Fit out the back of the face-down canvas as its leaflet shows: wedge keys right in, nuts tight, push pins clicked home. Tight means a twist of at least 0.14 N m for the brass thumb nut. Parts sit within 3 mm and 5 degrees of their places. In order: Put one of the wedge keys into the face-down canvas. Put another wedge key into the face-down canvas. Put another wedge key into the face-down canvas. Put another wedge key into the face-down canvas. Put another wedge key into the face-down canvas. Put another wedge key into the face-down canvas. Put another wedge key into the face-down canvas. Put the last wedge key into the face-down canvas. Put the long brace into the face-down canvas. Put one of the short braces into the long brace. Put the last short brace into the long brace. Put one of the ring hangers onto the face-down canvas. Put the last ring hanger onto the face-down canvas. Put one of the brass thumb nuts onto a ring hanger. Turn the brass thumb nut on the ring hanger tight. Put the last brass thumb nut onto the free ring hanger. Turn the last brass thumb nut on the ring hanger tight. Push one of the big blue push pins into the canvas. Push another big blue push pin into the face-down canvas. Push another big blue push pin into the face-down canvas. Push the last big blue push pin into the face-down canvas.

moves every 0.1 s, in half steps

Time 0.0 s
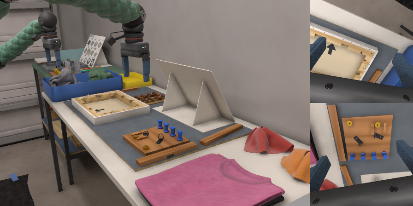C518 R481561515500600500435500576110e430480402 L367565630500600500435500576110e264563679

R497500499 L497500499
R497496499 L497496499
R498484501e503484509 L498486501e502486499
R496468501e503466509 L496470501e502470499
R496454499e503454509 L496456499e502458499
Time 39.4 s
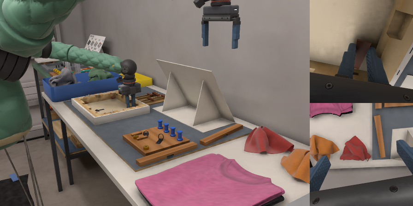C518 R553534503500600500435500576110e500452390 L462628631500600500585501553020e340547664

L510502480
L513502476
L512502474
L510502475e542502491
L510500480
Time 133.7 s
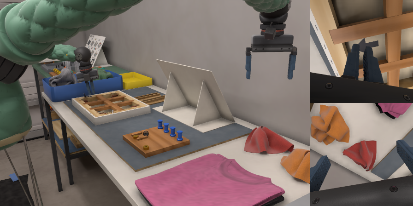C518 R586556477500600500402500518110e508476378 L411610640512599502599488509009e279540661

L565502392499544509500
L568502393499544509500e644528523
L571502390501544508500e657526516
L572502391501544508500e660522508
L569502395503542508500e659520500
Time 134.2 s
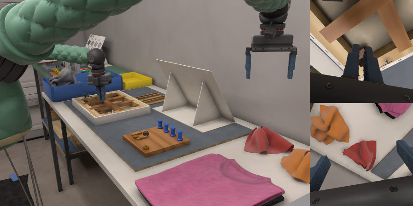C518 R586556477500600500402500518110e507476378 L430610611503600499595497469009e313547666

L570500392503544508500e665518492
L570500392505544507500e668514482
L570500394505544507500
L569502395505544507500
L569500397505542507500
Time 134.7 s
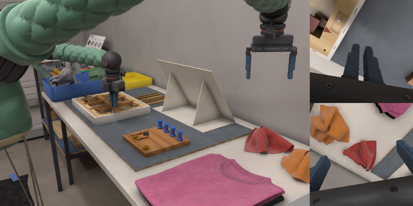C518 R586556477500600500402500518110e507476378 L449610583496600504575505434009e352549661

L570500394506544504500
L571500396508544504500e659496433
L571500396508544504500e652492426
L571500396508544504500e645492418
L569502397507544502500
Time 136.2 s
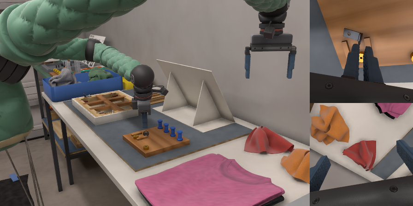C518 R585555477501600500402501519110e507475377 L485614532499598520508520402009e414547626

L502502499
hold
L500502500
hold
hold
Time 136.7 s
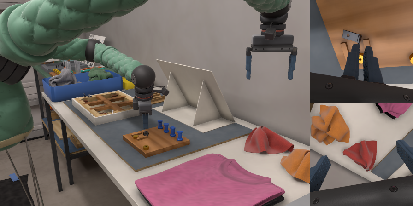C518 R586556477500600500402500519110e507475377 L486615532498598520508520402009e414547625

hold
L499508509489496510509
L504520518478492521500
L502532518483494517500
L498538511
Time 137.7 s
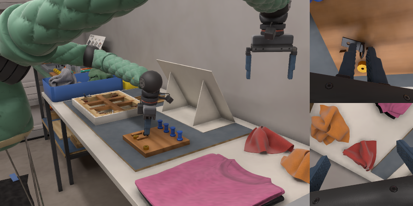C518 R586556477500600500402500519110e507475377 L487622535488599509510510401018e410555627

hold
hold
hold
hold
hold
hold
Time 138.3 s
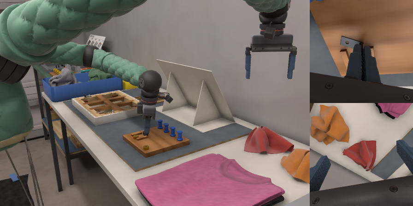C518 R585556477501600500402501518110e507475377 L486622535488599509510510401004e410555627

L497490499500500500500
L495476504500502500500
L476460528501516497500
L453452553503530497500
L434454577504542494500
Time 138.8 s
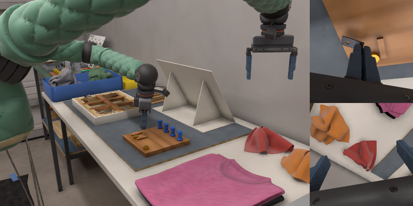C518 R586556477500600500402500518110e507475377 L484616539490599510503511401004e406549633

L424464589504550494500
L419478595502552495500
L417490595502552495500
L422498596502550495500e404472558
L423502593502550495500
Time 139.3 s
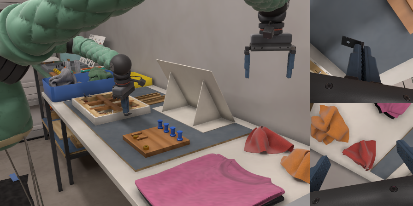C518 R585555477501600500402501518110e507476377 L462609565503599516456515412003e378539653

L424504595502550495500
L424504591501550496500
L424504591500552494500
L426506584498552494500e370486529
L438512569499538496500e399486519
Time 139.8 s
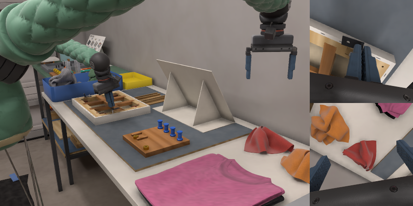C518 R585556477500600500402500519110e507476378 L442610589515598512421519442003e339533666

L457514547499520496500
L477510525499508498500
L493506509
hold
hold
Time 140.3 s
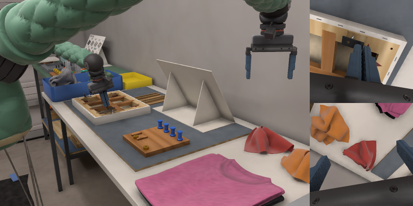C518 R586556477500600500402500518110e507476378 L437612596517598509416520449003e328533668

hold
hold
L496498499
L496498499
L496500499
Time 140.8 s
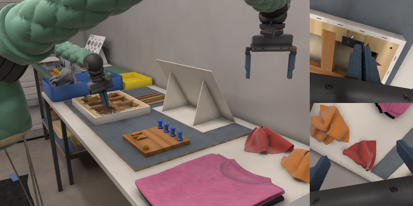C518 R585556477501600500402501518110e507476378 L436611596517598509416520449003e328532668

hold
hold
L499508498513498508500
L501514496524496513500
L502514495519496510500
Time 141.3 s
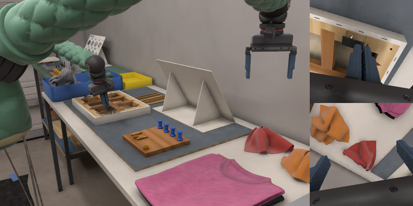C518 R585556477501600500402500518110e507476378 L437613595512597520416520450003e335532667

L499512498
L496508499
L492508503
L494510502
L496512501
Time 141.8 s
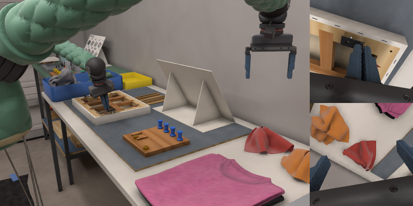C518 R585556477501600500402501519110e507476378 L437614595511597521416521450004e338533666

hold
hold
hold
hold
L496502501502500493500
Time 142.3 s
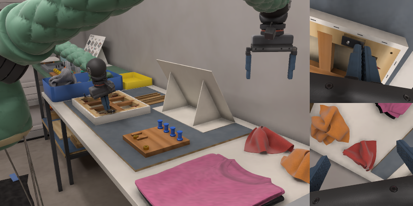C518 R586556477500600500402500519110e507476378 L437616595511597521416520450004e338533666

L496506501502500489500
L496510499502500487500
L496512499502498489500
L498512501
L498508501
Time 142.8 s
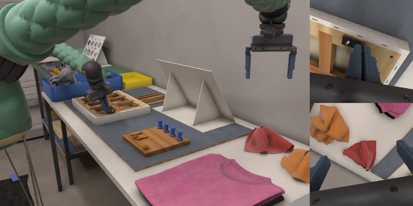C518 R585556477501600500402500519110e507476378 L437617595519595523418528450003e335536667

L496508501
hold
L492508503
L492508503499500503500
L494510502498500511500
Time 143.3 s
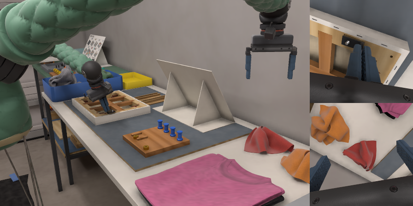C518 R585556477500600500402500519110e507476378 L436617595519596522418528450004e334536667

L496512501496500518500
L496512501497500516500e543494495
hold
hold
hold
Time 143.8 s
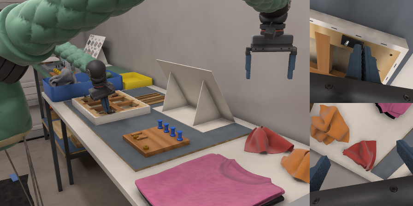C518 R585556477500600500402500518110e507476378 L437617595511597521416520450004e339534666

L494508502
L494504502
L494500502
L494498502
hold
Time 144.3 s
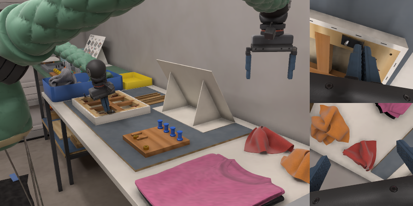C518 R586556477500600500402500519110e507476378 L436617595511597520416520450004e338534666

L496498501
hold
hold
L496500501501498491500
L497502499499496485500
L497504499500496487500
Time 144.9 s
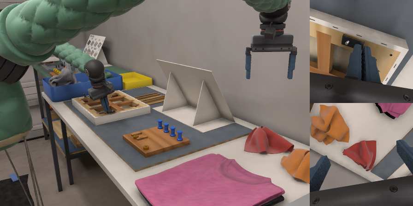C518 R585556477500600500402500518110e507476378 L436617595515597520418524449004e335535667

L496504499500498494500
L497504499501500496500
hold
L496504501
L494502502
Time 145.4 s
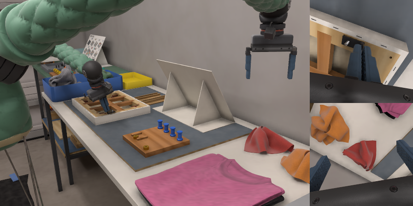C518 R586556477500600500402500518110e507476378 L436617595519596521419527448003e334536667

hold
L492502501
L494502500499500504500
L496504501500500511500
L498504501498500513500
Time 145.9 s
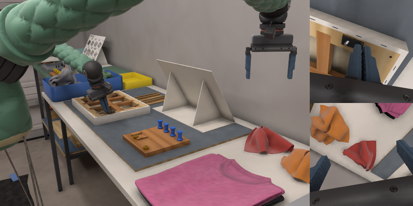C518 R585556477501600500402500519110e507476378 L436617595517596521418526448004e335536667

L498504501498500511500
L498504501498500507500
hold
hold
hold
L496504501500500500514
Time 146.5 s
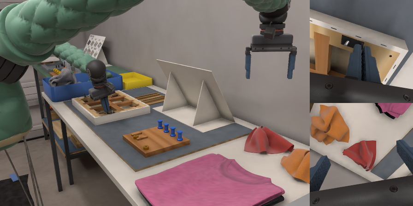C518 R585556477501600500402500518110e507476378 L436618595511598519417519448004e337535666

L496504501500500500511
hold
hold
hold
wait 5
L498502501
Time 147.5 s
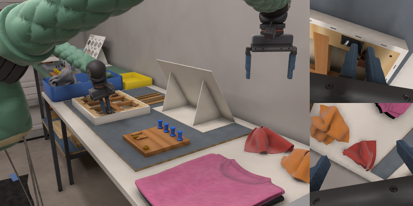C518 R585556477500600500402500518110e507476378 L436618595510598519417519448015e337535666

L498504501
hold
L498502501
hold
L497498499
L494482496
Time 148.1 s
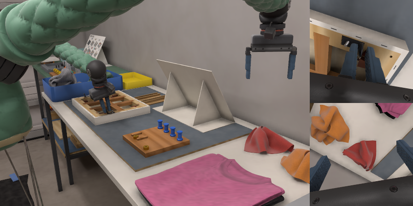C518 R585556477500600500402500518110e507476378 L436618595510598519417519448015e338535666

L498466488500500500517
L516462462498498501500e562482490
L536468434495494504500e603490480
L551482416493492505500e623506471
L559492403491490505500e631520464
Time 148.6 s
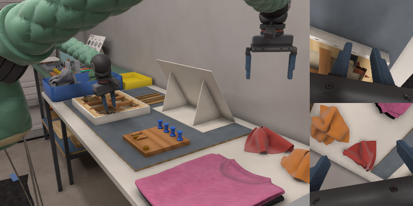C518 R586556477500600500402500519110e507476378 L445610580507598516419515444032e352532664

L559496398489490504500e631522455
L556500401491490503500
L557500403491490503500
L556500401490492501500
L558504401490490501500
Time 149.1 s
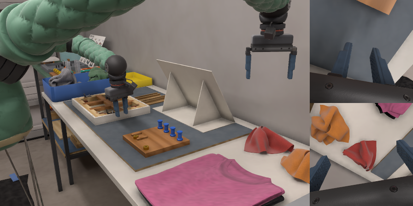C518 R585556477501600500402500518110e507476378 L461610553503600508424507436032e381538652

L559508403490490501500e605528432
L555512406490492501500
L549518419492492501500
L535524438494494502500
L522524456496496499500
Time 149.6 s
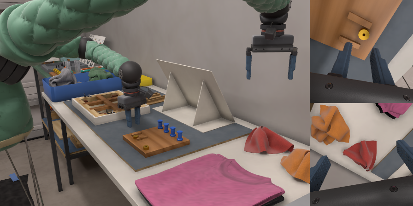C518 R586556477500600500402500518110e507476378 L475614532499600501429500430032e402545637

L509516478497498499500
hold
hold
hold
hold
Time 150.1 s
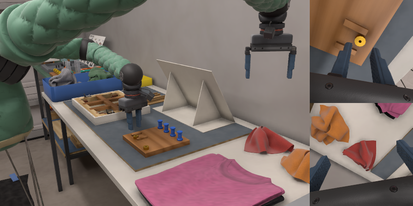C518 R585556477501600500402501518110e507475377 L475615531500600500429500430032e404547635

hold
L502502499
hold
hold
hold
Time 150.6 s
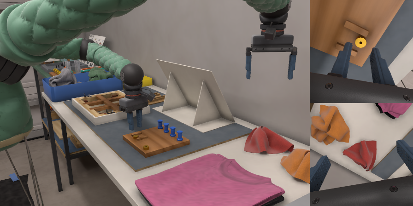C518 R586556477500600500402500519110e507476378 L476615530500600500429500430032e404547635

hold
hold
L494518502500504500500
L495538504500506500500
L497548503
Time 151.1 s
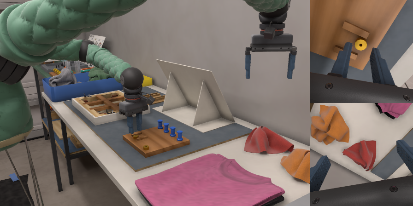C518 R585556477501600500402501518110e507476377 L475620531500600500427500431032e404549635

L498542501500502500500
L498530501
L500516500
L498506501499500498500
hold
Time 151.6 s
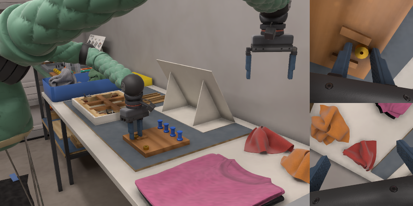C518 R586556477500600500402500518110e507476378 L476626531500600500427500432032e403552634

hold
hold
L497500499500500500469
hold
L498502501
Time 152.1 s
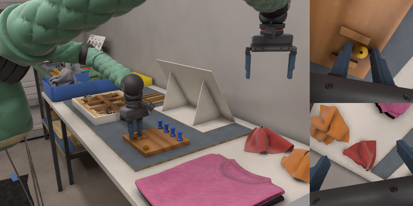C518 R585556477501600500402501518110e507476377 L476626531500600500427500432023e403552635

hold
hold
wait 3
L498484501
L493466505500496500500
L479450531500472500500
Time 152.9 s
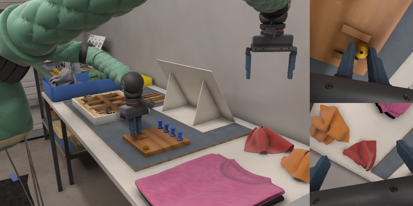C518 R586556477500600500402500518110e507476378 L475622531500600500428500431021e403551635

L463440562500446500500
L448444591500426500500
L437458603500416500500
L432474613500412500500e403498556
L435488615501414502500e398500554
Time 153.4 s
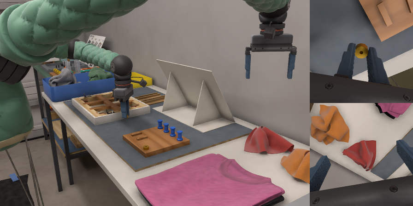C518 R585556477501600500402501518110e507476377 L462610554501600500485500401021e379547652

L437498614501416502500e397504545
L439502613501418502500e393508540
L439502615500418500500e389504535
L439504613500420500500e391502528
L437502614501420502500e394498523
